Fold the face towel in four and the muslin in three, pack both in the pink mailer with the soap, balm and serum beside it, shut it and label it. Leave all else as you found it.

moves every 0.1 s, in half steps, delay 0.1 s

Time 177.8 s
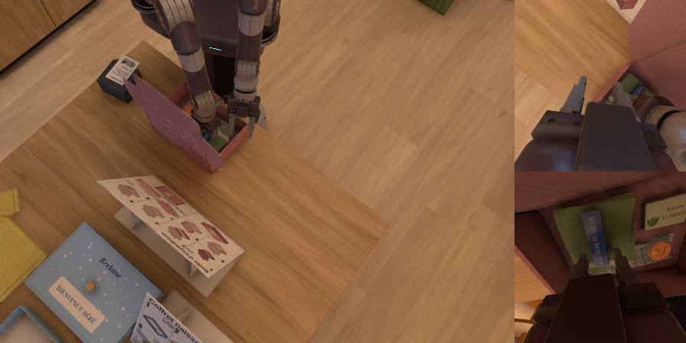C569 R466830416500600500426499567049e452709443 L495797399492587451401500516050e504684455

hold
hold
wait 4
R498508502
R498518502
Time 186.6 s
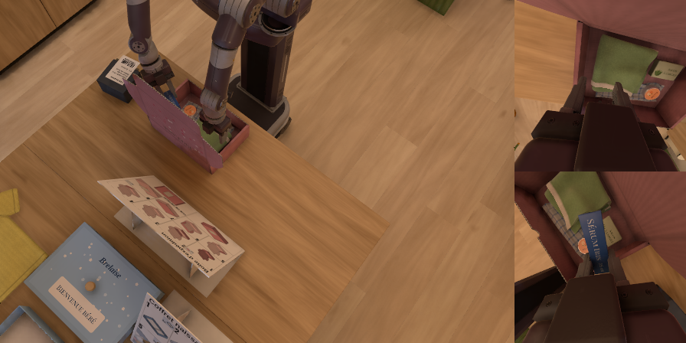C569 R432815441528590468415508449029e429701491 L474817406498600498422500562050e494699439

R495502493484480502500 L493544493
R497500494488484502500 L495550495502500502500
R499500496492488501500 L498546498503500504500
R500498498494492501500 L500536500
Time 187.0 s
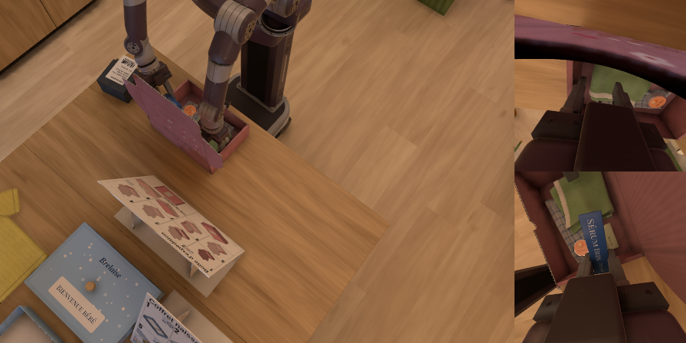C569 R431815439532587463423501437029e427704492 L472828405499600502422498563050e491708434

L502520502
L500506502
L500498502
hold
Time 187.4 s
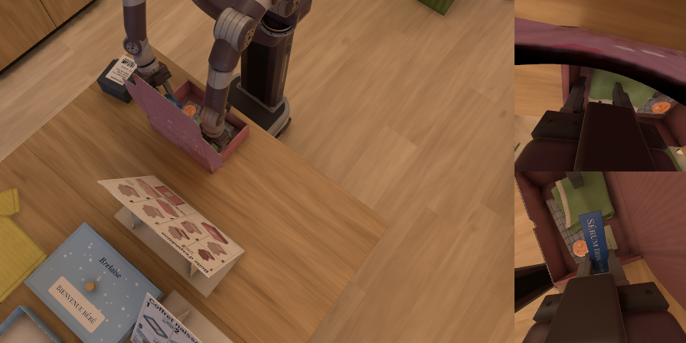C569 R431815439532587462424500435029e427705493 L472832404498600502423497563050e491713432

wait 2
L500502502
L498508502
L498516500
L498522500
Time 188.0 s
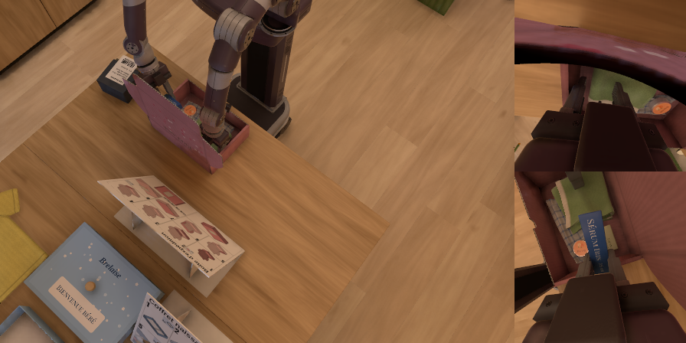C569 R431815439532587462424500435029e426705493 L472832404498600502422497563050e491714432

L500524502
L498524502
L498520502
L500514502
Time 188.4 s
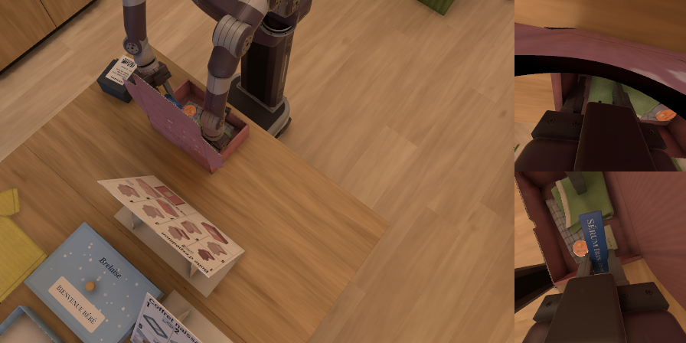C569 R431815439532587462424500435029e426705493 L472837404498600502422497563050e490718430

hold
hold
hold
L498504502503500504496
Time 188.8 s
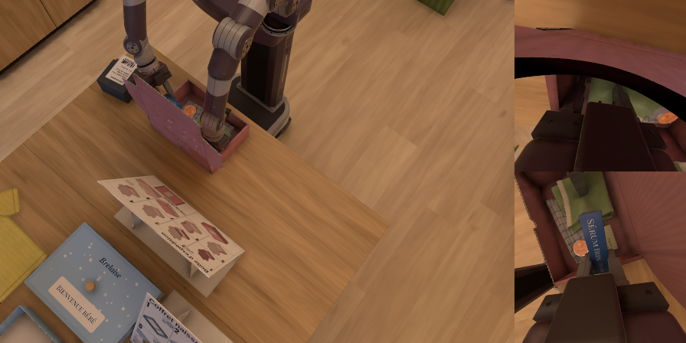C569 R431815439532587462424500435029e426705493 L472839404497600502423496563050e490720430

L497506505505500505492
L497506505505500507500
L499504504505500507495
L497504507505500507500
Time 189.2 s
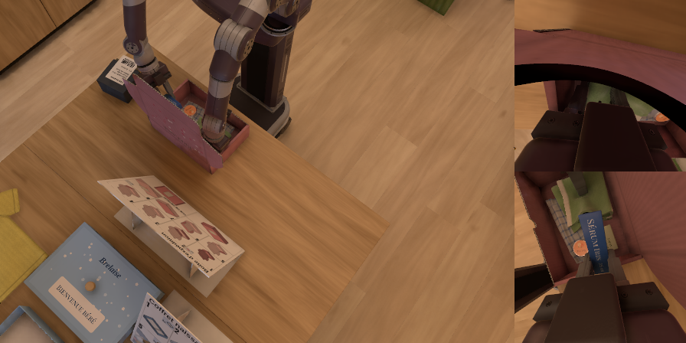C569 R431815439532587462424500435029e426705493 L471839405493600506423491563042e491721429

L497504507505500507493
L495504507505498505500
L495504507503498504494
L493504509503500504500
